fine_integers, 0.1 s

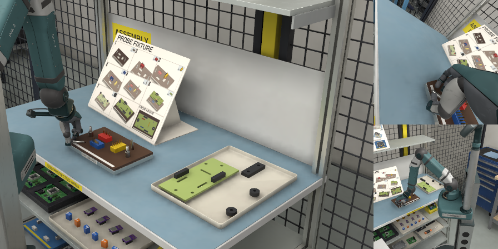R 514 -100 873, -1 -5 -100, 99 -17 0, 7, tips 17 31 106, 18 63 108, 6 43 74. Base. Camera -906 -447 1608, 91 -1 -42, 0 -100 1
51415,-9953,87310,23762,20038,-676,743,1702,3072,10617,1800,6293,10786,647,4336,7382,0,0,0

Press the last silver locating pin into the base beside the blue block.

51361,-10393,87419,23717,20000,-774,742,1706,3064,10609,1801,6289,10779,647,4335,7452,3,0,-3
